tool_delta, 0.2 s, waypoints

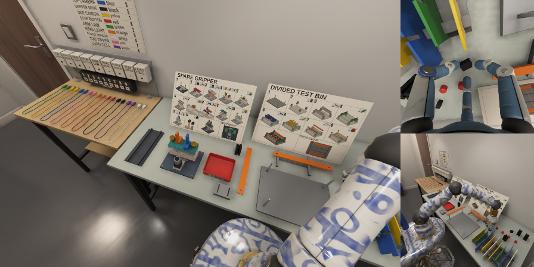R 640 633 308, 0 100 -1, -42 1 91, 34, tips 0 -25 146, 22 13 146, -22 12 146. Base. Camera 1477, 0 75 67, 100 0 0

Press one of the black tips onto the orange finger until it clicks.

R500500499500500500501t500500500i500500500m500500500 B500500500
